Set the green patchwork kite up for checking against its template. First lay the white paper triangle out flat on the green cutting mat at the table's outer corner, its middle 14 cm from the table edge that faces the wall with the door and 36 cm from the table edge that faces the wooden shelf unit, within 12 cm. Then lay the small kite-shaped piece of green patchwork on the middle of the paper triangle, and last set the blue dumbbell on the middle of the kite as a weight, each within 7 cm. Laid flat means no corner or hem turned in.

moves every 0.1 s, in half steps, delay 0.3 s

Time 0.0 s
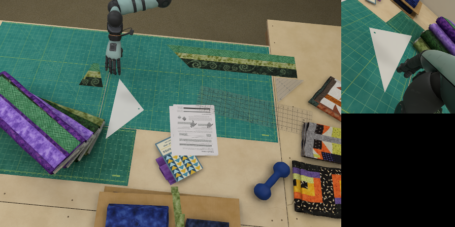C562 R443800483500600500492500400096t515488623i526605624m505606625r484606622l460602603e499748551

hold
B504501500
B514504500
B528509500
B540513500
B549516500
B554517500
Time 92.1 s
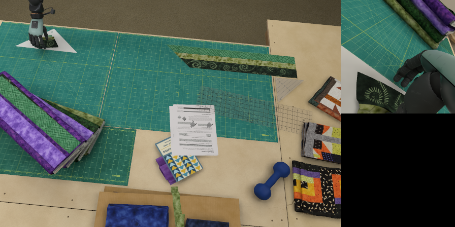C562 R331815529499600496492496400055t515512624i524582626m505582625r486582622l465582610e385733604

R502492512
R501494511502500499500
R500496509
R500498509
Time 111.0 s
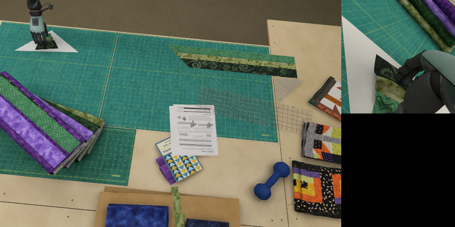C562 R331817538500600499510499400058t515512625i524583626m505586625r486584622l465581611e378728606

Rt500505499i500495500m500495500l501496500
R503504501t500492502i501507502m500506501r499507502l499506500
R504508503t499474502i502519502m500522502r498519501l496519497
Rt500468500i503528499m500525501r498523500l495523495
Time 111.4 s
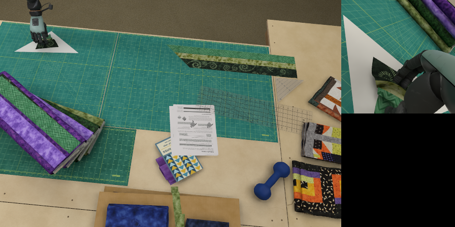C562 R331817538500600499510499400040t516522624i523576625m505578625r487576622l466577609e378728606

Rt499466496i502522497m500520499r498518498
R505510509t500474493r499512499
R505508506t500484495m500509499r499507499l499503499
Rt500499500m500508499
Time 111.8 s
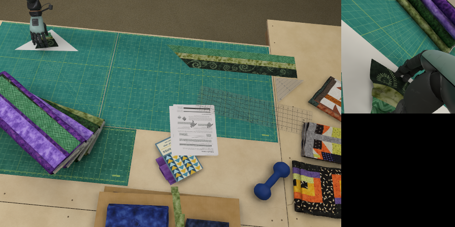C562 R331816537500600499510499400084t515500626i525599626m505598627r485596623l461597606e378728605

Rt500505502r500502500l500501499
Rt500505502m500504499
R504504503
Rt500502501m500502500
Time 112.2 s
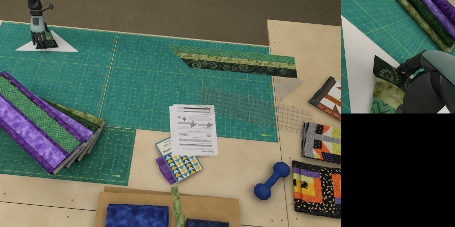C562 R331817538500600498510498400096t515483621i526606624m505607625r484606622l461601604e378729606

R504502503t500502501
R503498501m500500501
R503492501t501502501m500498501
R500482500
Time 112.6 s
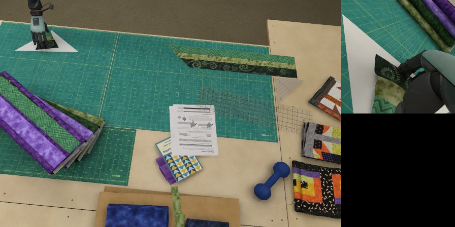C562 R331817538500600499510499400096t515487623i526606624m505610624r484607622l461599605e378729606

R498474501t501500500m500497500
R500470500t500499500
R501472502
R500484500
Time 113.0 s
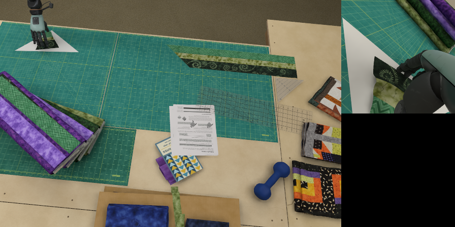C562 R331814539500600499510499400096t515489623i526606624m505608625r484607622l461599605e380730607

hold
hold
hold
R500502500t500507501i500498500m500497500r500497500l501497502
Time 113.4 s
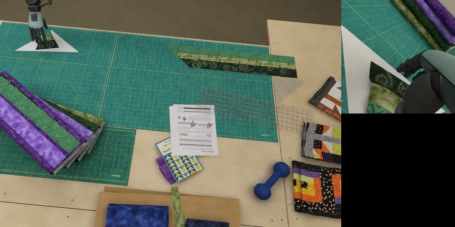C562 R331810539500600499510499400096t516488623i526606624m505606625r484607622l461599605e381732608

R500504500t500511501i499494501m500494500r501494500l501494503
R499506498t499512501i499492501m500491500r501491500l502492503
R499508498t499508500i499491500m500490500r501490500l502493503
R499510498t500506500i499490500m500489500r501490500l500498501
R499510498i500499500m500499500r501494500
R498510496t500512500i500496500m500497500r500495500l500498501
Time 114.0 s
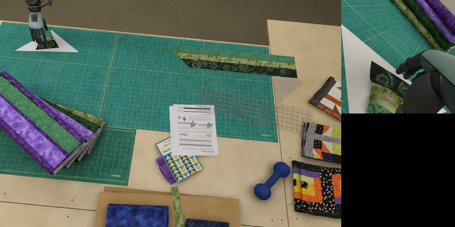C562 R331811539500600499510499400087t515498624i525600625m505600625r484600622l462593608e381731608

R498510496t500502500m500497500r500499500
R501510497i500495500m500495500r500498500
R499510498
R499508498
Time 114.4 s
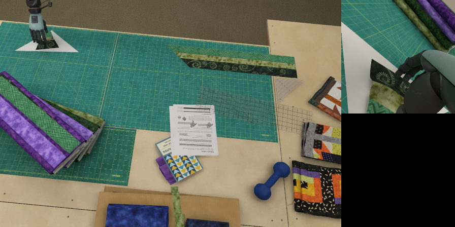C562 R331813538500600499510499400073t515506624i525593625m505594625r485591622l463590609e380730607

R499504498
hold
R500502500
hold
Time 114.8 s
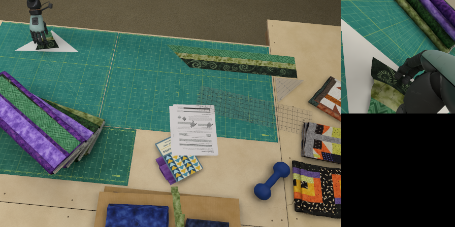C562 R331815538500600499510499400068t515506624i524588625m505589625r485589622l463588609e379729606

hold
R500502500t500498500i500501500m500501500r500501500l500502499
R502506499t500495500i500505500m500505500r500505500l499505498
R502508499t500492500i501508500m500508500r499508500l498507497
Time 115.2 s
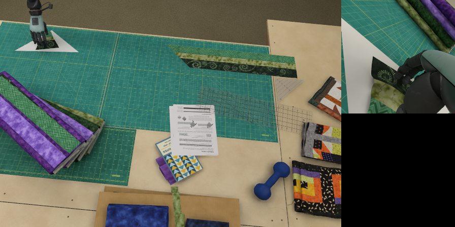C562 R331815537500600499510499400068t515506624i524588625m505589625r485589622l463588609e378729606

R500506500t500490500i501510500m500510500r499510500l498508497
Rt500489499i501507500m500511500r499510500l498508497
R500502500t500490499i501509499m500510500r499508500l499507497
R502502499r499506500
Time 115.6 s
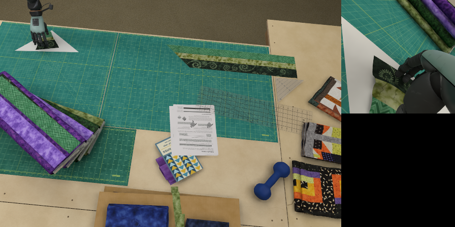C562 R331817537500600499510499400080t515499624i525595626m505595625r485595622l462594607e378729606

hold
R502500499
R501500497
hold
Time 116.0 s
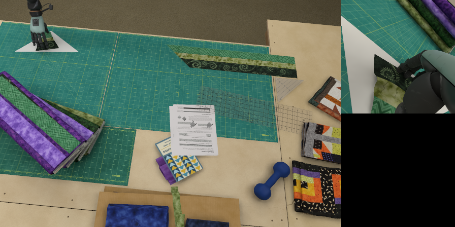C562 R331817537500600499510499400096t515488623i526605624m505606625r484606622l460601604e378728605

hold
hold
hold
R501500497
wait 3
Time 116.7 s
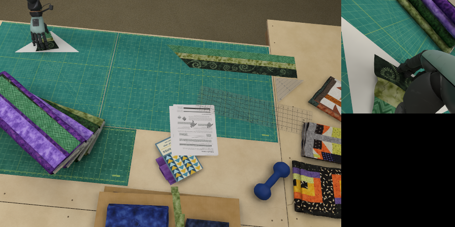C562 R331817537500600499510499400096t515488623i526606624m505606625r484606622l460602603e378728605

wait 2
R501498497
R501492497
R500484500
R499476503
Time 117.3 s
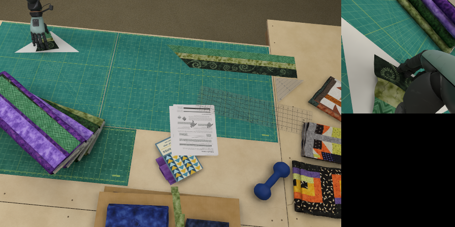C562 R331817536500600499510499400096t515488623i526606624m505606625r484606622l460602603e378728605

R500470500
R499468498
R500480500502500499500
hold
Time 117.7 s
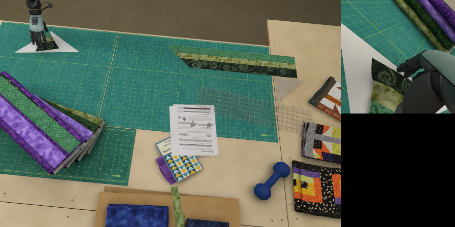C562 R331813536500600499510499400096t515488623i526606624m505606625r484606622l460602603e379730606

R502500499500500500500
hold
hold
R508486494
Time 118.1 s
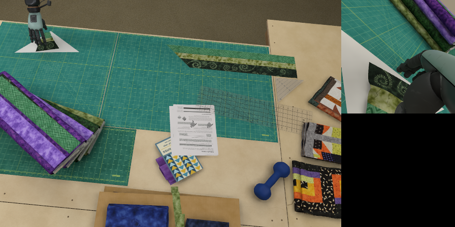C562 R331809536500600500510500400096t515488623i526606624m505606625r484606622l460602603e380731607

R519474488
R524468485
R526466484
R528464481
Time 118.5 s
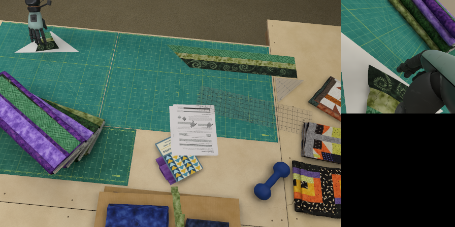C562 R333807535500600499510499400096t515488623i526606624m505606625r484606622l460602603e381731607

R532464479
R535466477
R540468472
R545468470
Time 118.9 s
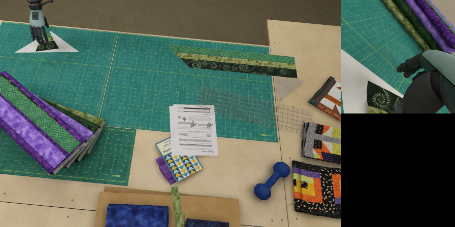C562 R339799531500600499509499400096t515488623i526606624m505606625r484606622l460602603e386734606

R550468470
R552468466
R558468463
R562468459500494500500
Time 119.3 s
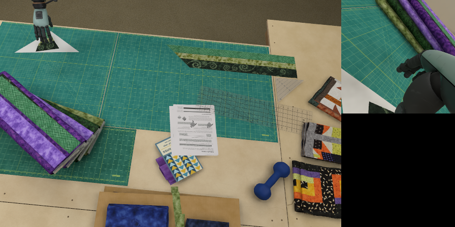C562 R348792525500600500509500400096t515488623i526606624m505606625r484606622l460602603e391736605

R565468457500488500500
R566468454500486500500
R569470455499486498500
R573472455501486497500
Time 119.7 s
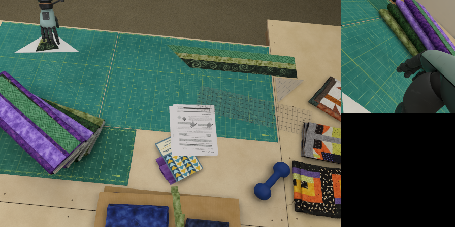C562 R361784516499600500512500401096t515488623i526606624m505606625r484606622l460602603e396738601

R575474454500484500500
R574474452500484500500
R576476456502486499500
R579476457499486498500
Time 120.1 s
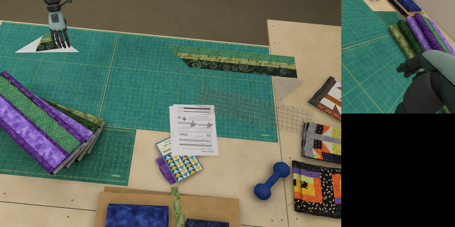C562 R377778506500600500523500403096t515488623i526606624m505606625r484606622l460602603e398736594

R581480460499484498500
R577480462500484500500
R575480463500486500500
R577484466500486500500
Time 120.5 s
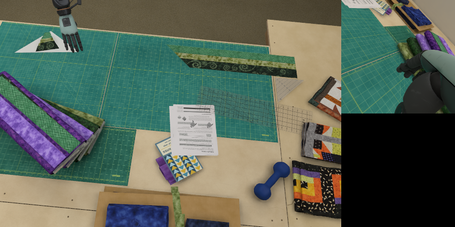C562 R395773496500600500535500406096t515488623i526606624m505606625r484606622l460602603e401733586

R576484465500486500500
R576482465499486498500
R575482467499486498500
R572486469500486500500
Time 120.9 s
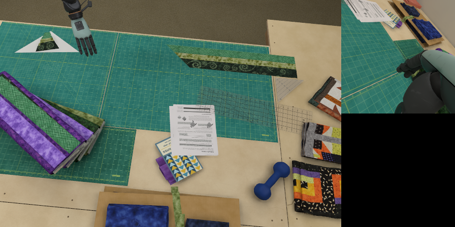C562 R412768488499600500545500411096t515488623i526606624m505606625r484606622l460602603e406730578

R568488471500486500500
R566490475500488500500
R566490475500490500500
R564492476499490498500
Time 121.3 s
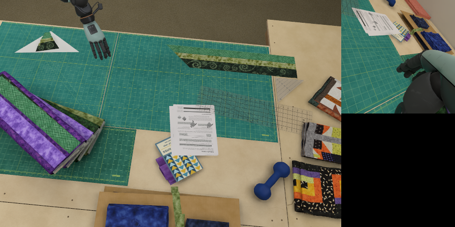C562 R429765480500600500555500416096t515488623i526606624m505606625r484606622l460602603e412726570

R559492478499490498500
R555494480500490500500
R553494481498490501500
R550496483498492501500
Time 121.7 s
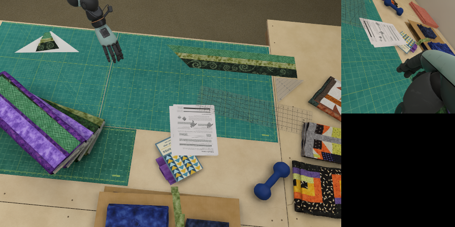C562 R443763474500600500562500421096t515488623i526606624m505606625r484606622l460602603e418722564

R544496486500492500500
R540494486500492500500
R533496490500494500500
R521498496
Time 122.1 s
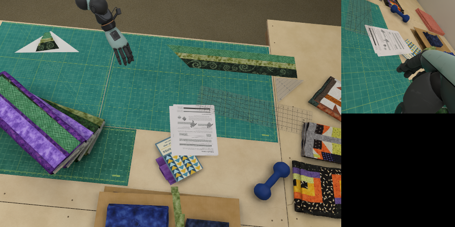C562 R455762470499600500567500426096t515488623i526606624m505606625r484606622l460602603e423719560

hold
hold
hold
hold
